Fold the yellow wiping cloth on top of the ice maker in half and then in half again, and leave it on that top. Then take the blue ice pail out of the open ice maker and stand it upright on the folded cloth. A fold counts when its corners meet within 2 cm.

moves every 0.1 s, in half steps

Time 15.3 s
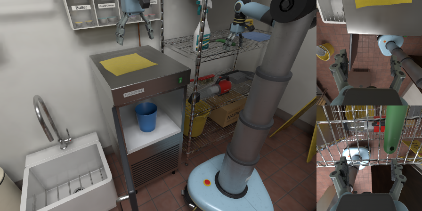C536 R613592523500600499587500549104e652540453 L479550418501600500588499548104e476461345

hold
L494502501e516558481
R500500500 L494508511500498500500
L498512520
R500498498 L497514522
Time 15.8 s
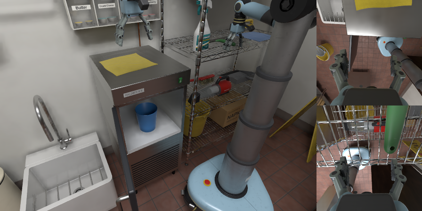C536 R613592522500600499587500549104e652540454 L478552421501600501587498549104e482482341

L495514523500498502493
L489524541
L482534562500496502494
L479544577498494500500
L477548587498494502496
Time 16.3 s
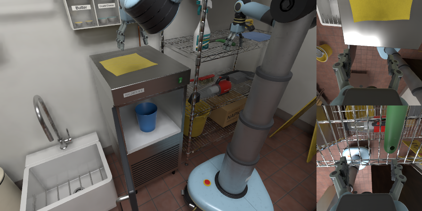C536 R613592522500600500587500549104e652540453 L473559435502600500586498552091e496515357

L477550589500496502500
L475550589500496502496
L473550588500494502500
L475550589501494504496
L475552585501496504500
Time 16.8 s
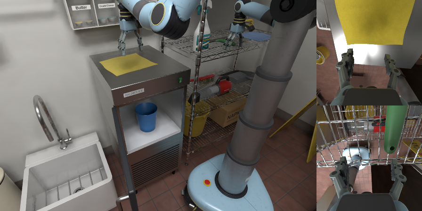C536 R613592522500600499587500549104e652540453 L467572458501600500583499555080e508528389

L475556578501496504500
L481560559
L489566532502498502500
L494562511502498502500
L496550501
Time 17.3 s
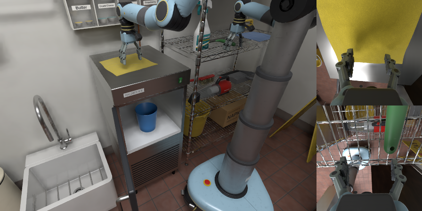C536 R613592522500600499587500549104e652540453 L464587469501600500582499557081e511526405

L498530500
L498514498
hold
hold
L500498500
hold
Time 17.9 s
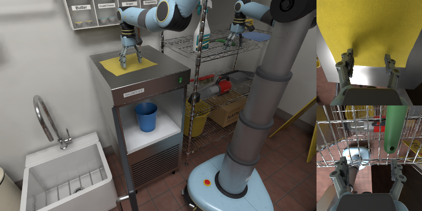C536 R613592522500600499587500549104e652540453 L463591469500600500582500557080e512527405

hold
L500498500
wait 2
L500498500
L500502500
L500506500
L502510498
L502510498
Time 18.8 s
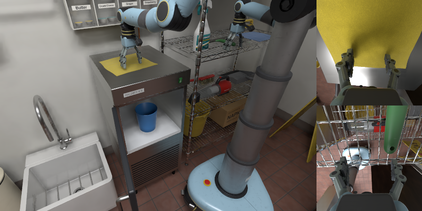C536 R613592522500600499587500549104e652540453 L463592469500600500582500557080e512527406

L500512498
L500512500
L500512500
L502512500
L500498498
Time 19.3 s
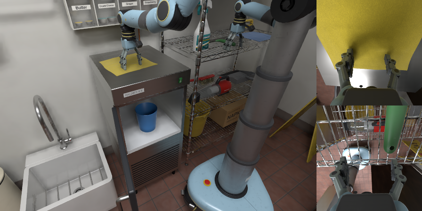C536 R613592522500600499587500549104e652540453 L463594469500600501582500557081e512526406

L500498498
hold
hold
hold
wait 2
L500502500
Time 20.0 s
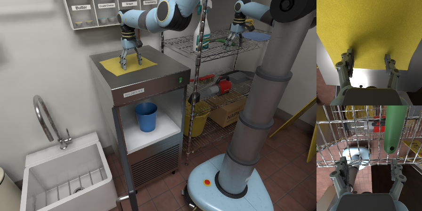C536 R613592522500600499587500549104e652540453 L463594469500600500582500557081e512527406

L503504495
L509504486
L516502473
L523504458498502502500
L530504447
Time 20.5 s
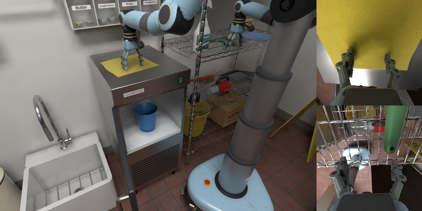C536 R613592522500600499587500549104e652540454 L466594465500600501582500557081e514529400

L534504440
L530504445498502500500
L524504456
L517504471
hold
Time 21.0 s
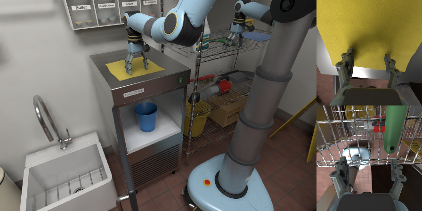C536 R613592522500600499587500549104e652540454 L473594453500600500583500556080e517533386

hold
hold
L502480498
L510458502500502502490
L537454518500504502487
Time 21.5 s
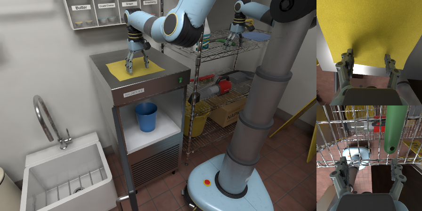C536 R613592522500600499587500549104e652540453 L474590453500600500583500555080e517533385

L568466533498506500475
L587476543498508500500
L590482546500508500486
L581496540500508500500
L567508531500506498500
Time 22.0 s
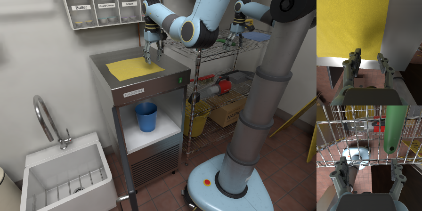C536 R613592523500600499587500549104e652540453 L494584463499600500587501550046e532538393

L539522517
L515528507500502500500
L500522500
hold
hold
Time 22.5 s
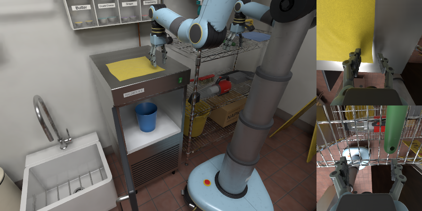C536 R613592522500600499587500549104e652540453 L499589465499600499587501548046e537539395

hold
L497504497500500500492
L491512496
L489516494
L495514497500498500500
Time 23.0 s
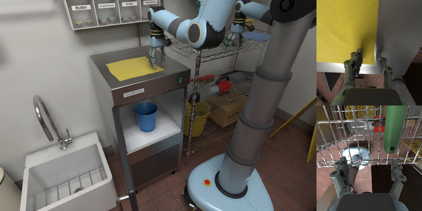C536 R613592522500600499587500549104e652540453 L497592464500600499587501548038e536539395

L498512498
L500510500
L500508500
L500508500
hold
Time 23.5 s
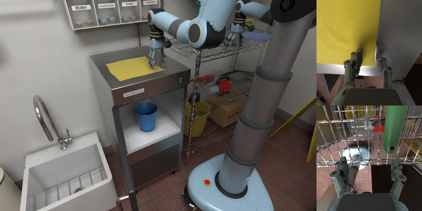C536 R613592522500600499587500549104e652540453 L497593464499600500587501549038e536539395

hold
hold
L497508497500500498487
L493508496501500496474
L489508494
L489508494500500498490
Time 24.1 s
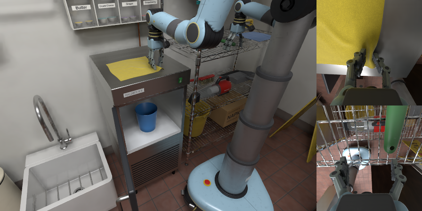C536 R613592522500600499587500549104e652540453 L495593463500600500587500549014e535539394

L492508492500500498490
L492508492500500498494
L491508494498500498491
L495508495498500498494
L497508495
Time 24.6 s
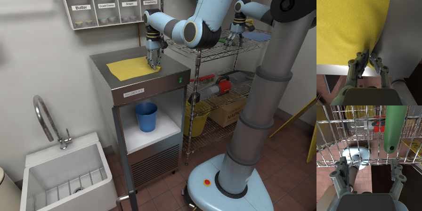C536 R613592522500600499587500549104e652540453 L493594462501600500587500549005e533538393

L497506495
hold
hold
hold
hold
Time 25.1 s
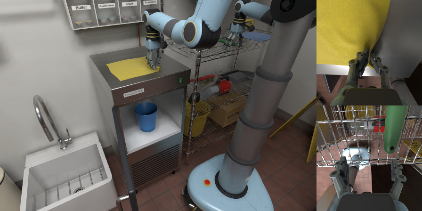C536 R613592522500600499587500549104e652540453 L493593462501600500587500549004e532538393

hold
L492486492500500498500
L479466485503500495500
L462448479509500486500
L449440471513500478500
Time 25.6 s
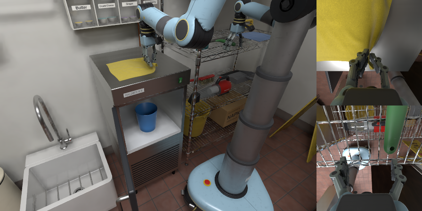C536 R613592522500600499587500549104e652540453 L488586459507600504587492549004e526537389

L442438467514500474500
L442444467514500472500
L442472467514500474500
L442504465513500478500
L448530468510500484500
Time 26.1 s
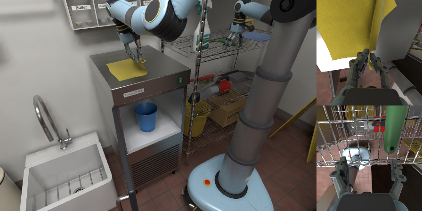C536 R613592522500600499587500549104e652540454 L473580450528595515583468546004e504526377

L453540471506498491500
L456542474
L460538475500500500500
L462534477
L467528481
